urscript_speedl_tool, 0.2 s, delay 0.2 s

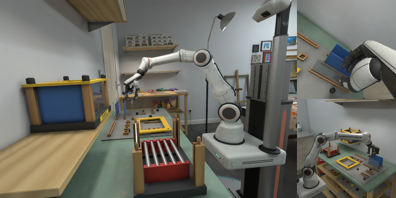R -139 189 1127, 0 100 -1, -100 0 -7, 22, tips 21 45 176, 34 89 178, 9 88 178, -14 57 94, -31 55 84. Base. Camera 342, -1 18 98, 100 5 0

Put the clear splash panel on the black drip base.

speedl(in_tool([-0.002, 0.005, 0.015, 0.00, 0.00, 0.00]), a=5)
rq_move(214)
set_thumb([0.000, 0.000, 0.000])
set_index([0.000, 0.000, 0.000])
set_middle([0.000, 0.000, 0.000])
set_ring([0.000, 0.000, 0.000])
set_little([0.000, 0.000, 0.000])
set_base([0.000, 0.000, 0.00])
